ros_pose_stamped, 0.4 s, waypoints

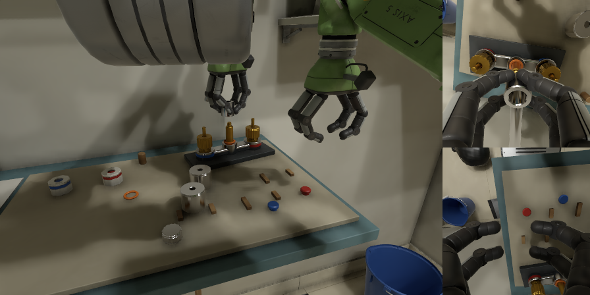R 383 -120 138, 0 0 -100, 0 100 0, 35, tips 19 -26 131, 18 25 131, -18 24 130, -18 -25 131. L 609 12 149, 0 0 -100, -31 95 0, 2, tips 20 8 143, 18 -10 144, -18 -11 145, -18 15 145. Base. Camera -35 187 336, 89 -21 -41, -24 -97 -3
right_pose: {position: {x: 0.3829, y: -0.1196, z: 0.1378}, orientation: {x: 0.001, y: -1.000, z: -0.001, w: 0.001}}
right_gripper: {position: 0.0350}
right_thumb: {thumb_x: 0.0189, thumb_y: -0.0258, thumb_z: 0.1312}
right_index: {index_x: 0.0184, index_y: 0.0253, index_z: 0.1310}
right_middle: {middle_x: -0.0184, middle_y: 0.0244, middle_z: 0.1301}
right_ring: {ring_x: -0.0184, ring_y: -0.0251, ring_z: 0.1308}
left_pose: {position: {x: 0.6093, y: 0.0118, z: 0.1488}, orientation: {x: 0.156, y: -0.988, z: -0.001, w: 0.002}}
left_gripper: {position: 0.0016}
left_thumb: {thumb_x: 0.0203, thumb_y: 0.0075, thumb_z: 0.1425}
left_index: {index_x: 0.0184, index_y: -0.0100, index_z: 0.1439}
left_middle: {middle_x: -0.0184, middle_y: -0.0113, middle_z: 0.1449}
left_ring: {ring_x: -0.0184, ring_y: 0.0147, ring_z: 0.1451}
base: {forward: 0.0000, left: 0.0000, turn_left: 0.000}

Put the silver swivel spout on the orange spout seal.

right_pose: {position: {x: 0.3827, y: -0.1195, z: 0.1379}, orientation: {x: 0.001, y: -1.000, z: 0.000, w: 0.001}}
right_gripper: {position: 0.0353}
right_thumb: {thumb_x: 0.0189, thumb_y: -0.0257, thumb_z: 0.1312}
right_index: {index_x: 0.0184, index_y: 0.0251, index_z: 0.1309}
right_middle: {middle_x: -0.0184, middle_y: 0.0239, middle_z: 0.1300}
right_ring: {ring_x: -0.0184, ring_y: -0.0254, ring_z: 0.1309}
left_pose: {position: {x: 0.6052, y: 0.0079, z: 0.1282}, orientation: {x: 0.171, y: -0.985, z: 0.000, w: -0.002}}
left_gripper: {position: 0.0000}
left_thumb: {thumb_x: 0.0183, thumb_y: -0.0024, thumb_z: 0.1376}
left_index: {index_x: 0.0184, index_y: 0.0127, index_z: 0.1311}
left_middle: {middle_x: -0.0184, middle_y: 0.0144, middle_z: 0.1310}
left_ring: {ring_x: -0.0184, ring_y: -0.0125, ring_z: 0.1311}
base: {forward: 0.0001, left: -0.0001, turn_left: 0.000}
